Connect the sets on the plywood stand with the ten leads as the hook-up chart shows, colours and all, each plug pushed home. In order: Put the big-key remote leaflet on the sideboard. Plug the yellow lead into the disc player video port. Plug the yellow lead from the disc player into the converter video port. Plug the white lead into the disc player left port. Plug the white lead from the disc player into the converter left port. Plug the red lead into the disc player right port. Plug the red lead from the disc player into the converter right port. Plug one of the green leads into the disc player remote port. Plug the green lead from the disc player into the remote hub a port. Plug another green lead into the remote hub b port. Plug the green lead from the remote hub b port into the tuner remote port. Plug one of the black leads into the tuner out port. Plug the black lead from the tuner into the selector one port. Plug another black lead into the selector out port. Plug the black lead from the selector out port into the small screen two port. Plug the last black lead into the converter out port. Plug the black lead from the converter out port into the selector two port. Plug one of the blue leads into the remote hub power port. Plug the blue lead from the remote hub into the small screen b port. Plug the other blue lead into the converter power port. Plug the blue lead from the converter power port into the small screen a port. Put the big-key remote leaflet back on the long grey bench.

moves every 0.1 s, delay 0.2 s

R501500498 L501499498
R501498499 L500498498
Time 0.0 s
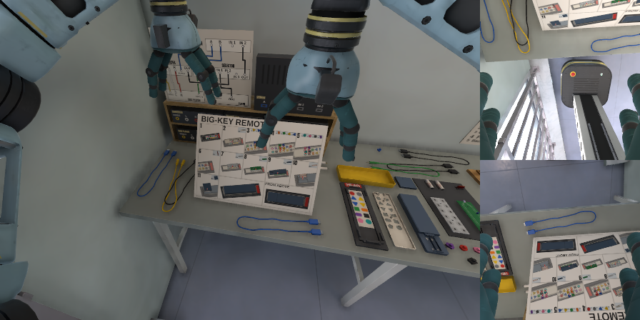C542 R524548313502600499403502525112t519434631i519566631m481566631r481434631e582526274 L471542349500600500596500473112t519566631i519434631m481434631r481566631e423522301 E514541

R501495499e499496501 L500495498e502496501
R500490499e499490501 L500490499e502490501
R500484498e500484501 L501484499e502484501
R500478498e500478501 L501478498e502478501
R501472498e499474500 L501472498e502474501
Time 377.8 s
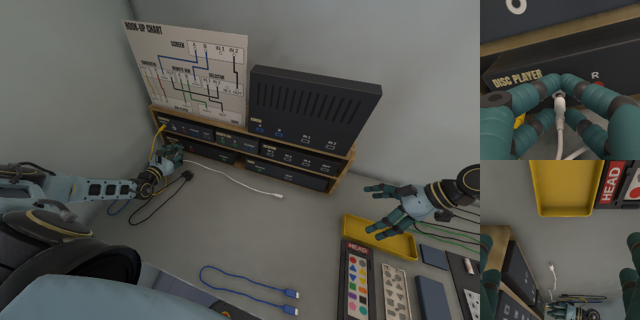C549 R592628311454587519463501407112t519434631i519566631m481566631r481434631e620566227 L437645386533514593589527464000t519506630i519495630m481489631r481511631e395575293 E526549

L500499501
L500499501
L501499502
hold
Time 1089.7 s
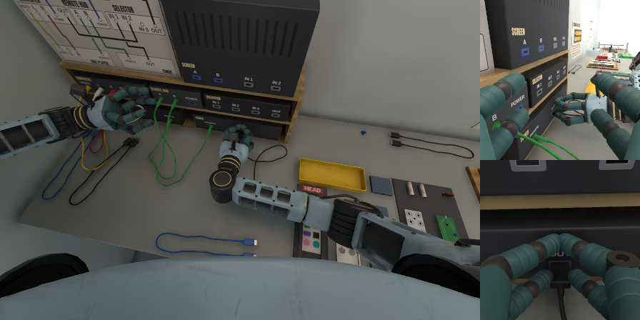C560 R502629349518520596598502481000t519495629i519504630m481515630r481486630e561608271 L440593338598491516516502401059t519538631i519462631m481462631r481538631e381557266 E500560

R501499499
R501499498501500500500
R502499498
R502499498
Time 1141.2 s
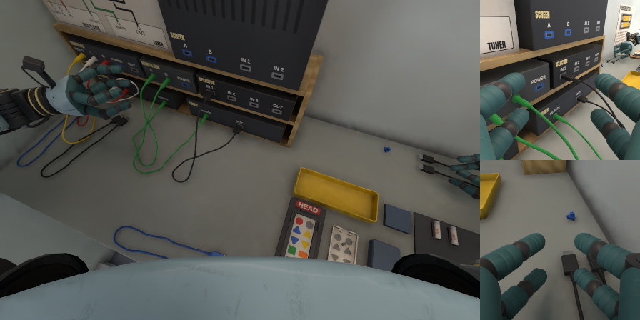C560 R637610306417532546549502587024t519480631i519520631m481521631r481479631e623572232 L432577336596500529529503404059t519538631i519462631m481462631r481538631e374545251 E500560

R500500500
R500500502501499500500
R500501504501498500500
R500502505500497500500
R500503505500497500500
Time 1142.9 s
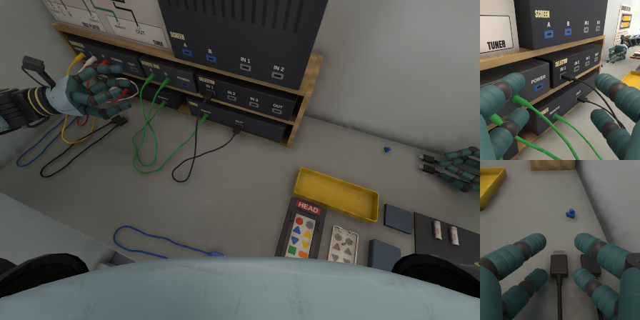C560 R636614311413531537540501592024t519481631i519520631m481520631r481480631e621574250 L433577336596500529529503404059t519538631i519462631m481462631r481538631e374546251 E500560

R495503501
R493502501
R492501501
R492500502
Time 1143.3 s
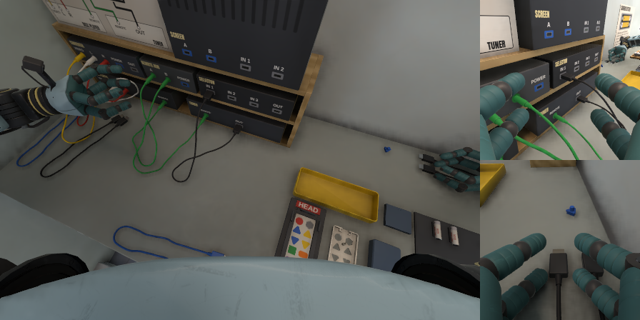C560 R635616312413532537539501592024t519481631i519520631m481520631r481480631e621575250 L433577336596500529529503404059t519538631i519462631m481462631r481538631e374546251 E500560

R494499501
hold
hold
hold
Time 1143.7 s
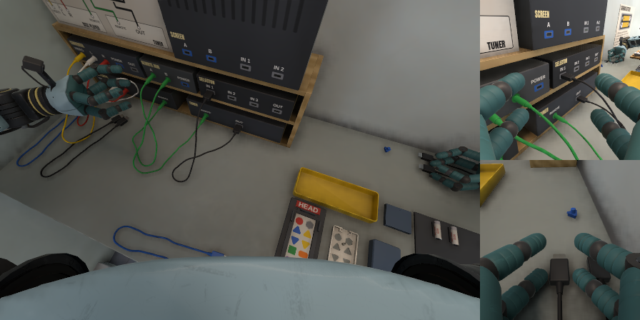C560 R633616313413532537539501592024t519481631i519520631m481520631r481480631e621576246 L433577336596500529529503404059t519538631i519462631m481462631r481538631e374546251 E500560

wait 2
R499500499
R499501499
hold
R499501499
R500501499
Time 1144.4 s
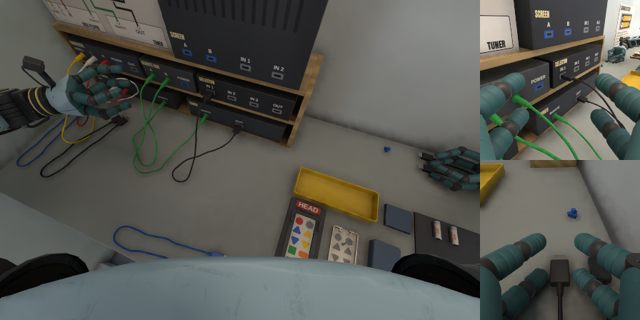C560 R632616313413532537539501592024t519481631i519520631m481520631r481480631e621576246 L433577336596500529529503404059t519538631i519462631m481462631r481538631e374546251 E500560

R500502499t500505500i500496500m500496500r500504500
Rr500505500
Rt500505500i500496500m500495500
Rt500505500i500496500m500495500r500505500
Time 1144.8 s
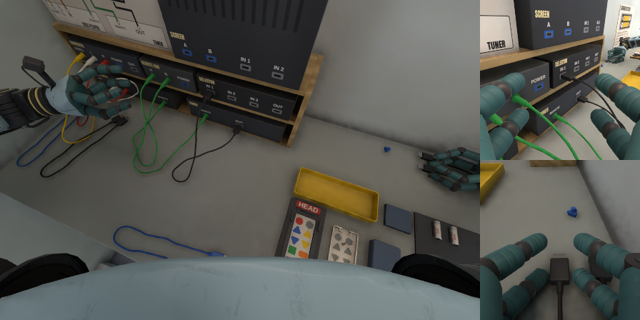C560 R633617313413532537539501592018t519484631i519518631m481518631r481482631e621576247 L433577336596500529529503404059t519538631i519462631m481462631r481538631e374546251 E500560

Rt500505500i500496500m500501500r500501500
Rt500505500i500496501m500501500
Rt500505500i500496501
Rt500505500i500495500
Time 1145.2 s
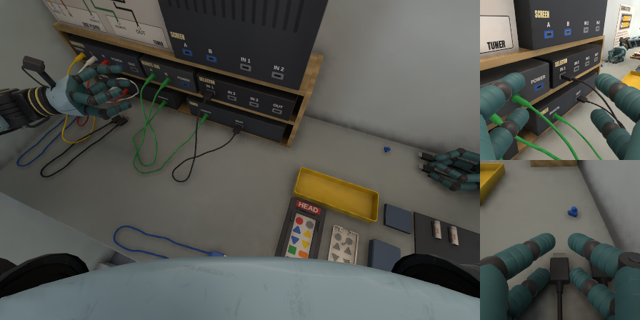C560 R633617313413532537539501592009t519489631i519514631m481517631r481483632e621576247 L433577336596500529529503404059t519538631i519462631m481462631r481538631e374546252 E500560

Rt500505500i500494500
Rt500503500i500494500
Rt500501500i500496500m500499500r500502500
Rt500504498i500494497m500493498r500507498
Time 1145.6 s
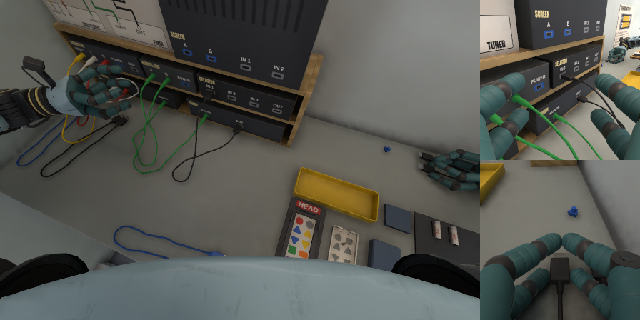C560 R633617313413532537539501592000t519495631i519509632m481517631r481482632e621576247 L433577336596500529529503404059t519538631i519462631m481462631r481538631e374546252 E500560

Rt500508495i500488493m500487495r500514495
Rt500512493i500482489m500480491r500521491
Rt500512494i500482490r500521491
hold
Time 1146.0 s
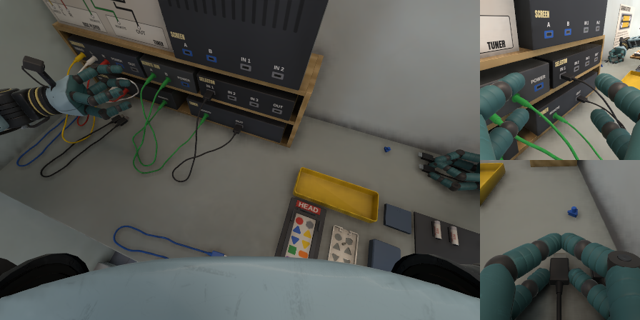C560 R633617313413532537539501592000t519496631i519507631m481515631r481483631e621576247 L433577336596500529529503404059t519538631i519462631m481462631r481538631e374546252 E500560

hold
R500496499t500514493i500479488m500478490r500524489
R500493500t500521486i500469478m500468481r500535479
Rt500522486i500468477m500466480r500536478
R499495499i500467476m500466479
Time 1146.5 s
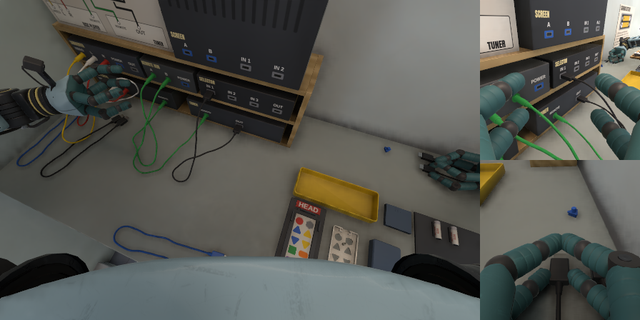C560 R633617313413532537539501592000t519497630i519507631m481514630r481484631e621576247 L433577336596500529529503404059t519538631i519462631m481462631r481538631e374546251 E500560

Rt500521486
Rr500536478
hold
hold
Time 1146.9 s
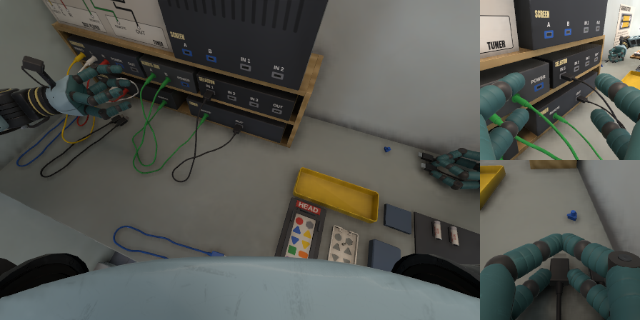C560 R632615313413532537539501592000t519497630i519507631m481514630r481485631e621576245 L433577336596500529529503404059t519538631i519462631m481462631r481538631e374546251 E500560

R500498499 L499499499e501495502
R500495499 L499496499e501493502
R499491499e500493502 L499491499e501489502
R499486499e500488501 L500487499e500486501
R499481499e500482501 L500481498e500480501
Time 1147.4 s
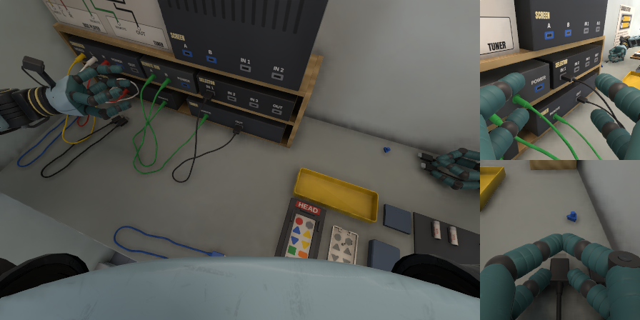C560 R632615313413532537539501592000t519497630i519507631m481514630r481485631e621576245 L432577336596500529529503404059t519538631i519462631m481462631r481538631e374545252 E500560

R499477499e500477501 L500477498e500476501
R499472499e500473501 L499471499e500472501
R499467499e501469499 L499467499e500470500
R499462499e502467497 L499463499e500469498
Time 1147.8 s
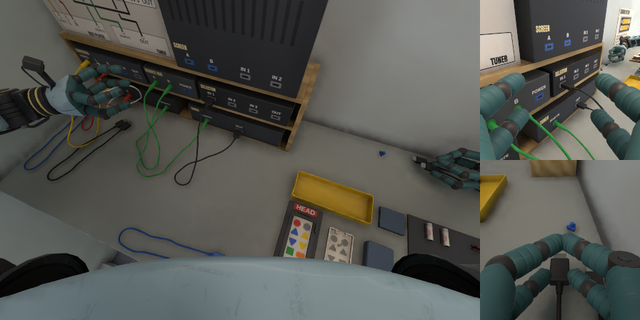C560 R632615313413532537539501592000t519497630i519507631m481514630r481485631e621576245 L433577336596500529529503404059t519538631i519462631m481462631r481538631e374545252 E500560

R500463498e502467497 L500464499e500469499
R500466498e501469499 L500467499e500469500
R499469499e500470501 L500469499e500470501
R499469499e500470501 L499469499e500469500
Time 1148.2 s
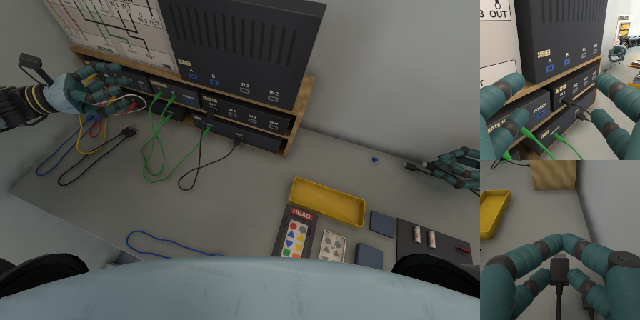C560 R632614313413532537539501592000t519497630i519507631m481514630r481485631e622576245 L432575336596500529529503404059t519538631i519462631m481462631r481538631e374546251 E500560

R499468499e500469501 L499469499e500469500
R499468499e500469501 L499468498e500469501
R499468499e500469501 L500468498e500468501
R499468499e500469501 L500468499e500468501
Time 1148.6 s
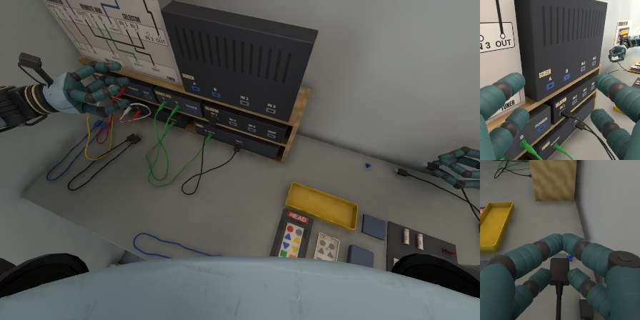C560 R632614313413532537539501592000t519497630i519507631m481514630r481485631e622576244 L432575336596500529529503404059t519538631i519462631m481462631r481538631e374546251 E500560

R499468499e500469501 L500468499e500469501
R500468499e500469501 L499468499e500469501
R500469499e500470501 L499470499e500469501
R499469499e500470501 L499470499e500470501
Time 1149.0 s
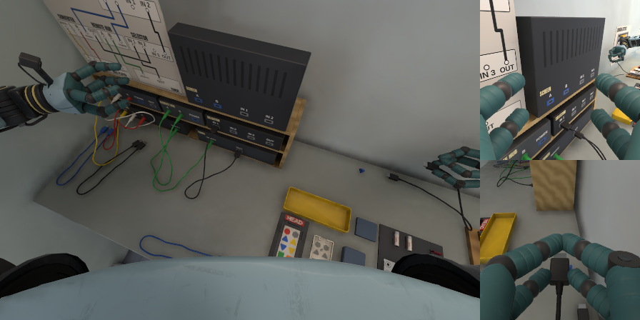C560 R632614313413532537539501592000t519497630i519507631m481514630r481485631e622575244 L433575336596500529529503404059t519538631i519462631m481462631r481538631e374545251 E500560

R499469498e500470501 L499470499e500470501
R499469498e500469501 L500469499e500469501
R499469498e500469501 L500469498e500469501
R499468499e500469501 L500468498e500469500
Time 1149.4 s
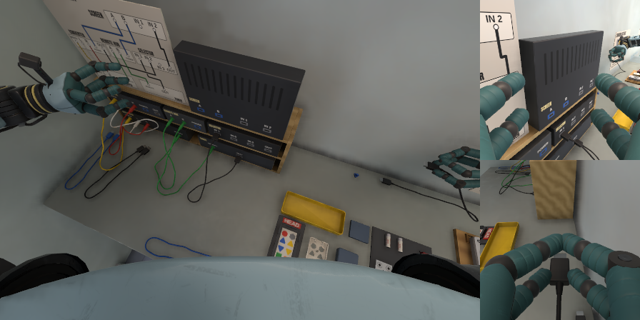C560 R632614313413532537539501592000t519497630i519507631m481514630r481485631e622575244 L432575336596500529529503404059t519538631i519462631m481462631r481538631e374545251 E500560

R499469499e500469501 L499469498e500469501
R499468499e500469501 L499469499e500469501
R499469499e500469502 L499469499e500469501
R499468499e500469501 L499468499e500468501
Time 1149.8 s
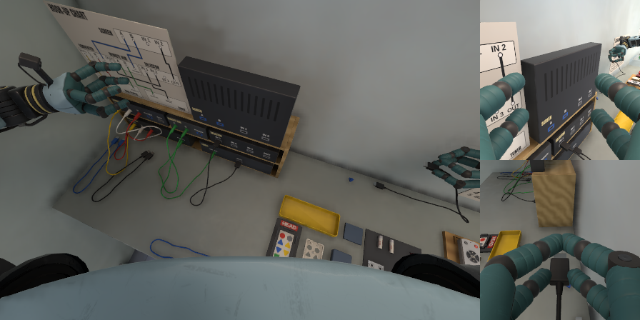C560 R632614313413532537539501592000t519497630i519507631m481514630r481485631e622576244 L432575336596500529529503404059t519538631i519462631m481462631r481538631e374546251 E500560

R500469499e500469502 L500469499e500468501
R500469498e500470501 L500469499e500469501
R499469498e500470501 L500470498e500469501
R499471499e499471502 L499472498e501469502
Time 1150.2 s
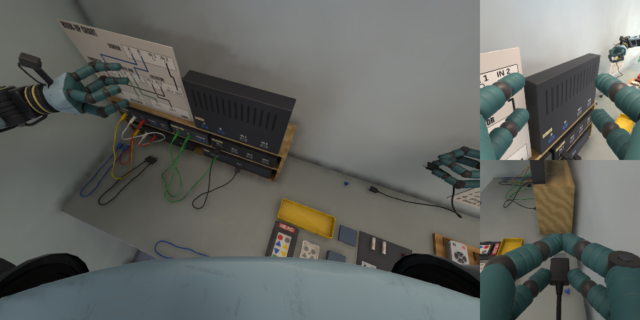C560 R633614313413532537539501592000t519497630i519507631m481514630r481485631e622575245 L432575336596500529529503404059t519538631i519462631m481462631r481538631e374545251 E500560

R499475499e498472505 L499475498e501469504
R499480499e499477505 L499480499e501474504
R499485499e499483503 L499485499e501481503
R499490499
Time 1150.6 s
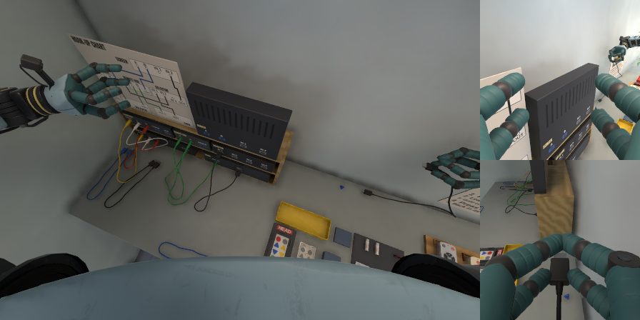C560 R632615313413532537539501592000t519497630i519507631m481514630r481485631e621576245 L432577336596500529529503404059t519538631i519462631m481462631r481538631e374545252 E500560

hold
hold
hold
hold
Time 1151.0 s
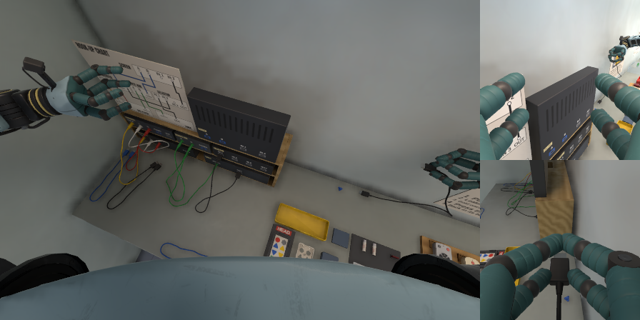C560 R632616313413532537539501592000t519497630i519507631m481514630r481485631e621576245 L432577336596500529529503404059t519538631i519462631m481462631r481538631e374545252 E500560

hold
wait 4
R496499496501499502500
R491500492502499504500
R480500487503498507500
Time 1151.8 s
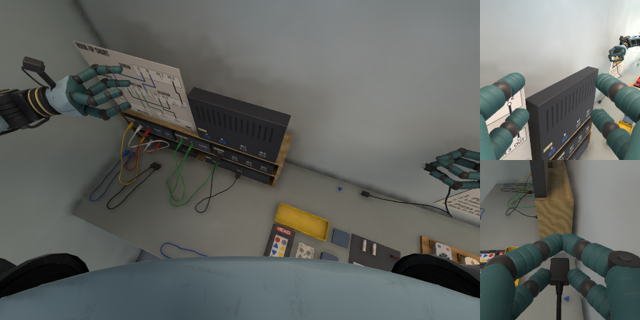C560 R632615313413532537539501592000t519497630i519507631m481514630r481485631e621576245 L432577336596500529529503404059t519538631i519462631m481462631r481538631e374545252 E500560

R470499482504498510500 L500499498
R459499477506497514500
R453498473507496517500
R447496473507496518500e487517458
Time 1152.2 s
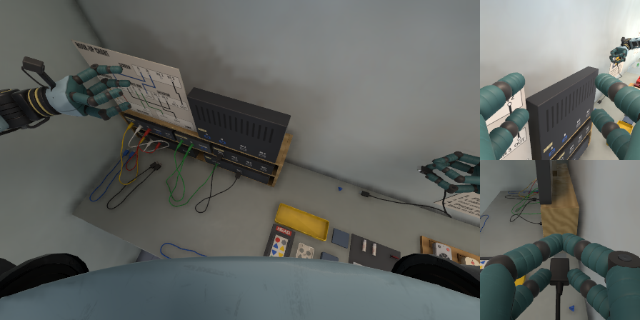C560 R627615310410525536538501593000t519497630i519507631m481514630r481485631e621578239 L432577336596500529529503404059t519538631i519462631m481462631r481538631e374545251 E500560

R444494475506495517500
R442493476505494514500
R440493476504493512500
R439493478503493511500
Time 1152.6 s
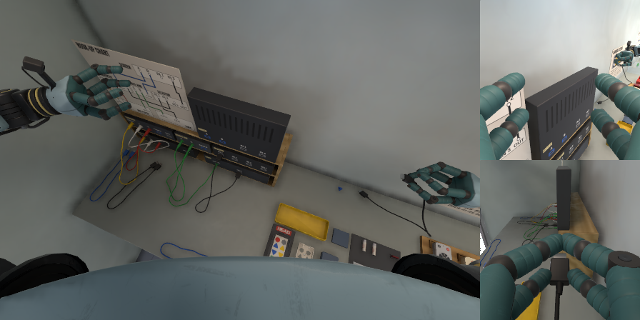C560 R611614302406507533534501594000t519497630i519507631m481514630r481485631e617583226 L432577336596500529529503404059t519538631i519462631m481462631r481538631e374545252 E500560

R438492480503492510500e484509473
R437492484503492509500e485508479
R437492489503492509500e486509485
R439495495503493509500e486512492
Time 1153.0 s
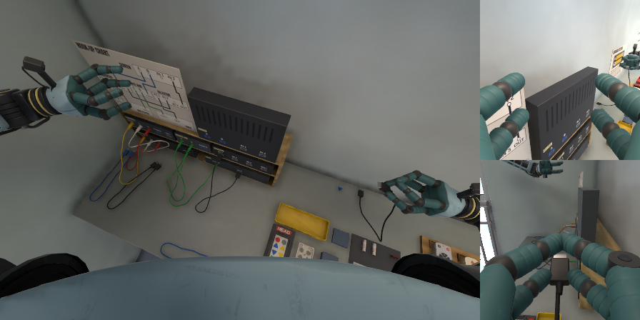C560 R592612295404494526526501596000t519497630i519507631m481514630r481485631e612587215 L433577336596500529529503404059t519538631i519462631m481462631r481538631e374545252 E500560

R442497501502494508500
R444499506502496506500 L500499499
R444499509501499504500
R443499512501501503500
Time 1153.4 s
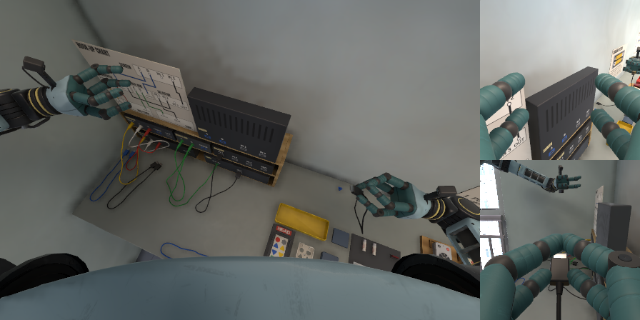C560 R572610293403484518519501598000t519497630i519507631m481514630r481485631e608590211 L433577336596500529529503404059t519538631i519462631m481462631r481538631e375545252 E500560

R442499514501503502500e486515502
R440499517501503501500
R440499520500504501500
R441500522
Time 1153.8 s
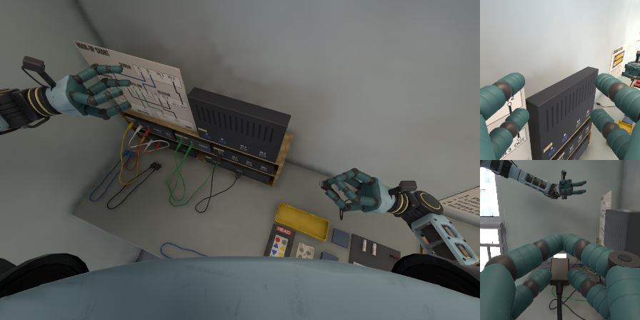C560 R554610297404480518518500598000t519497630i519507631m481514630r481485631e603595212 L433577336596500529529503404059t519538631i519462631m481462631r481538631e374545252 E500560

R443500523500504501500
R444500524501504500500
R444499524501505500500
R444499524500505500500
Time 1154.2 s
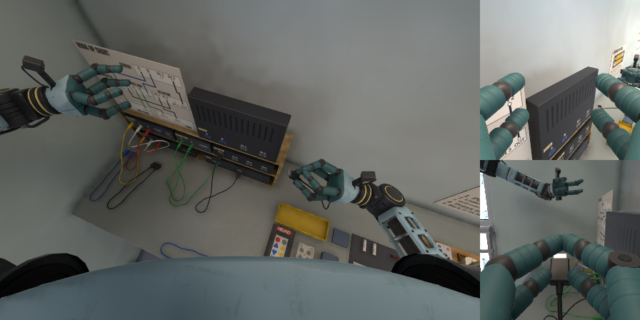C560 R536610303405478521521501598000t519497630i519507631m481514630r481485631e597602215 L433577336596500529529503404059t519538631i519462631m481462631r481538631e375545252 E500560

R445499525500506499500
R444499525500506499500e476517522
R444499525500506499500e474515523
R448498522500506499500e474513522
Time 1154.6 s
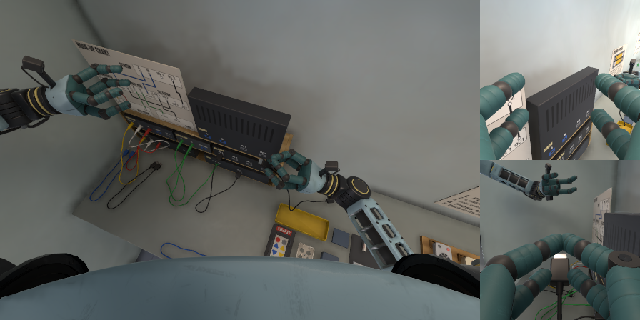C560 R518610311406478526526500597000t519497630i519507631m481514630r481485631e590608221 L433577336596500529529503404059t519538631i519462631m481462631r481538631e375545252 E500560

R454497519500505499500e476511520
R465497514500504499500e481508515
R476498509500503499500e487505511
R487499505e493503506
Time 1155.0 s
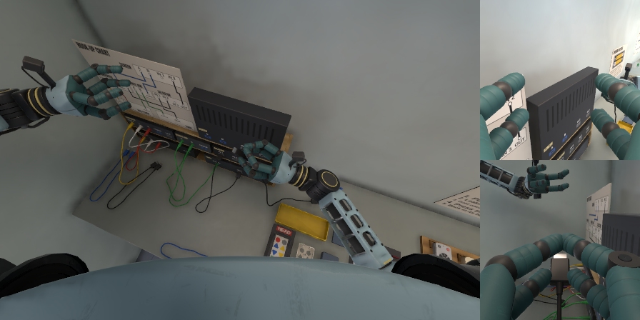C560 R501609319408478531532500595000t519497630i519507631m481514630r481485631e581613228 L433577336596500529529503404059t519538631i519462631m481462631r481538631e375545251 E500560

Re497501504
hold
hold
hold
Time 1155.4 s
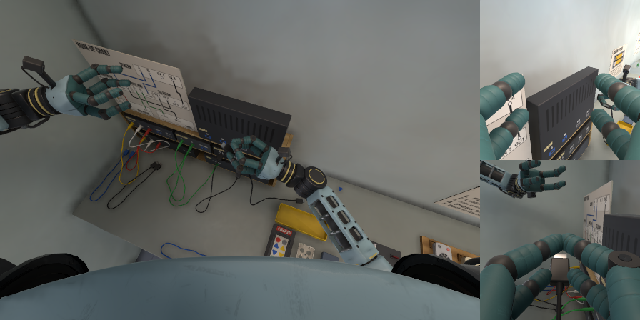C560 R495609322408478534534500594000t519497630i519507631m481514630r481485631e578614231 L433577336596500529529503404059t519538631i519462631m481462631r481538631e375545251 E500560

hold
hold
R502499498
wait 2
R502500499
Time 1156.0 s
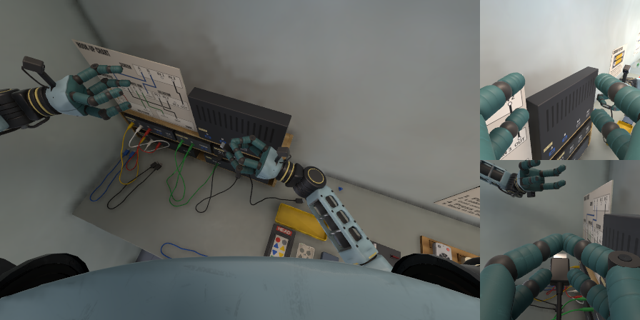C560 R495609322408479534534500594000t519497630i519507631m481514630r481485631e578614231 L433577336596500529529503404059t519538631i519462631m481462631r481538631e375545251 E500560

hold
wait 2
R495500503500501501500
R489501508500502501500
R479502514500503500500
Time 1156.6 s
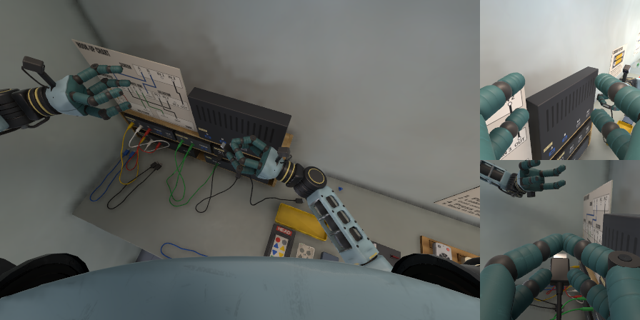C560 R495609322408479534534500594000t519497630i519507631m481514630r481485631e578614231 L433577336596500529529503404059t519538631i519462631m481462631r481538631e375545251 E500560

R472502519500504500500
R466502520500504500500
R463501519500504500500
R461500515500504499500
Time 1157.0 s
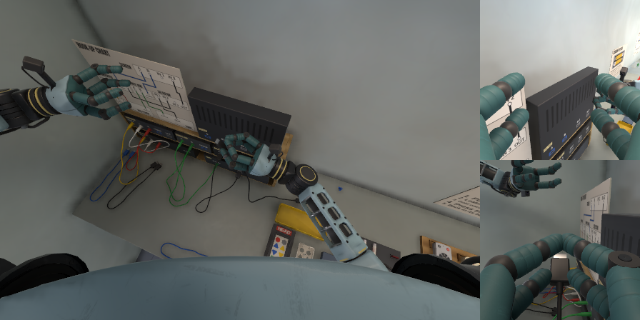C560 R488610327410478536537500593000t519497630i519507631m481514630r481485631e571616236 L433577336596500529529503404059t519538631i519462631m481462631r481538631e375545252 E500560

R460499511500504499500
R464499506
R470499503
R481499501500502500500
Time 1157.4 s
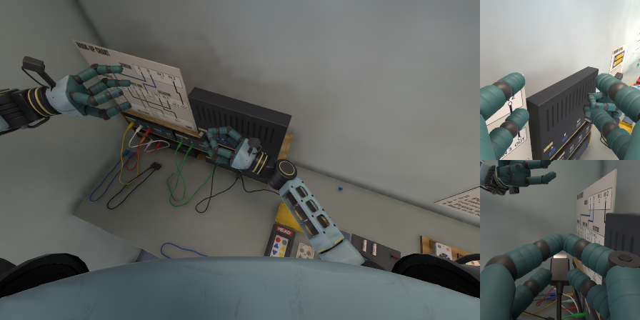C560 R476610332411478540541500591000t519497630i519507631m481514630r481485631e561617240 L433577336596500529529503404059t519538631i519462631m481462631r481538631e375545251 E500560

hold
hold
hold
hold
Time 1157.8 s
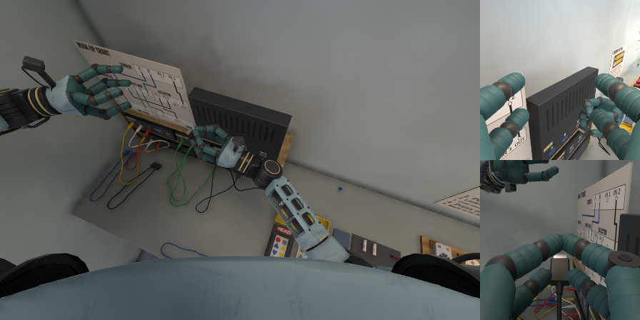C560 R470610333412478542543500590000t519497630i519507631m481514630r481485631e558617241 L433577336596500529529503404059t519538631i519462631m481462631r481538631e375545251 E500560

hold
hold
hold
hold
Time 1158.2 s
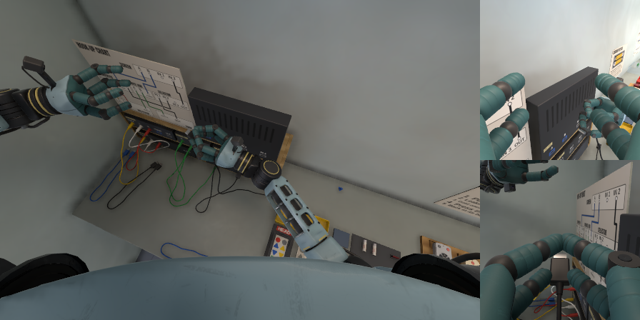C560 R470610333412478542543500590000t519497630i519507631m481514630r481485631e558617241 L433577336596500529529503404059t519538631i519462631m481462631r481538631e375545251 E500560

B497502497
B488508490
B476516479
B466524470
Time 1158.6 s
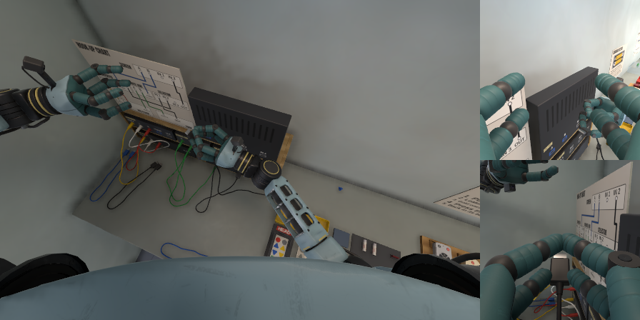C560 R469610333412478542543500590000t519497630i519507631m481514630r481485631e557617241 L433577336596500529529503404059t519538631i519462631m481462631r481538631e375545251 E500560

R497498492 B458529463
B454532460
B454532460
B458529463
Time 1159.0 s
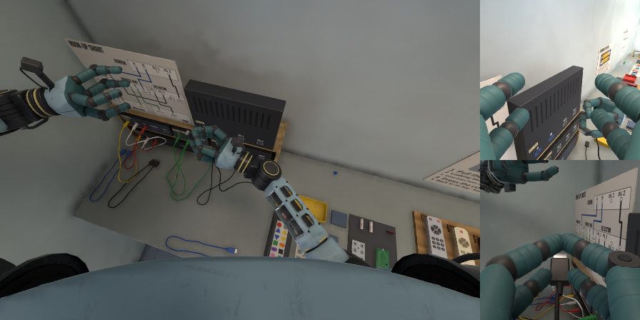C560 R469610332412478542543500590000t519497630i519507631m481514630r481485631e556617237 L433577335596500529529503404059t519538631i519462631m481462631r481538631e373545249 E500560

R503501504499500500500 B466524469
B476517478
B488508489
hold
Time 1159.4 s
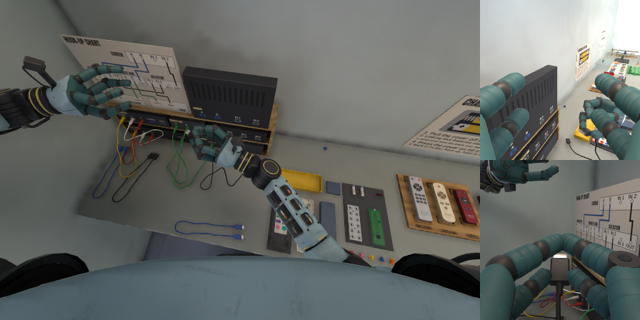C560 R470610334412478542543500590000t519497630i519507631m481514630r481485631e558617243 L433577337596499529529503404059t519538631i519462631m481462631r481538631e376545254 E500560

hold
hold
hold
hold
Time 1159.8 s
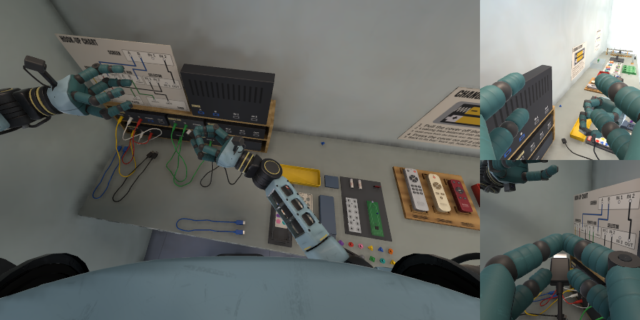C560 R470610333412478542543501590000t519497630i519507631m481514630r481485631e558617241 L433577336596500529529503404059t519538631i519462631m481462631r481538631e375545252 E500560

hold
hold
hold
hold
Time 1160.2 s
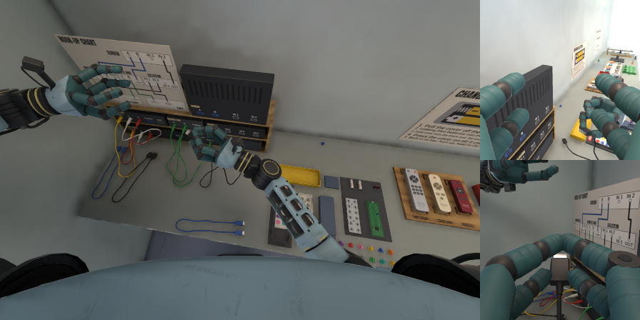C560 R470610333412478542543500590000t519497630i519507631m481514630r481485631e558617241 L433577336596500529529503404059t519538631i519462631m481462631r481538631e375545251 E500560

hold
hold
hold
hold
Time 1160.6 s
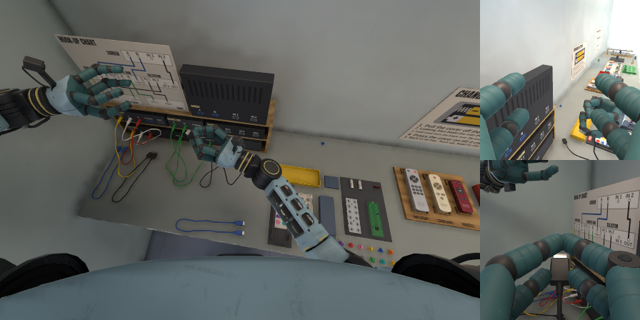C560 R470610333412478542543501590000t519497630i519507631m481514630r481485631e558617241 L433577336596500529529503404059t519538631i519462631m481462631r481538631e375545251 E500560

hold
hold
hold
hold
